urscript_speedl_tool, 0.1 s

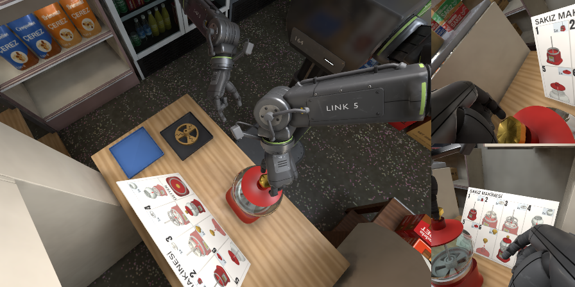R 42 504 325, 47 77 -43, -67 0 -74, 37, tips 12 5 104, 12 74 106, 6 36 62, -9 34 55, -18 32 50. L 125 499 117, 0 100 0, -25 0 97, 28, tips 13 -12 104, 13 -68 106, 5 -36 62, -8 -34 56, -18 -33 50. Base. Camera 1667, -1 92 40, 100 1 0

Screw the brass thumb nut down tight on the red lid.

speedl(in_tool([0.000, 0.000, 0.000, 0.00, 0.00, 0.00]), a=5) # right
rq_move(138) # right
set_thumb([0.000, 0.000, 0.000]) # right
set_index([0.000, 0.000, 0.000]) # right
set_middle([0.000, 0.000, 0.000]) # right
set_ring([0.000, 0.000, 0.000]) # right
set_little([0.000, 0.000, 0.000]) # right
speedl(in_tool([0.000, 0.000, 0.000, 0.00, 0.00, 0.00]), a=5) # left
rq_move(184) # left
set_thumb([0.000, -0.030, 0.000]) # left
set_index([0.000, 0.030, 0.000]) # left
set_middle([0.000, 0.000, 0.000]) # left
set_ring([0.000, 0.000, 0.000]) # left
set_little([0.000, 0.000, 0.000]) # left
set_base([0.000, 0.000, 0.00])
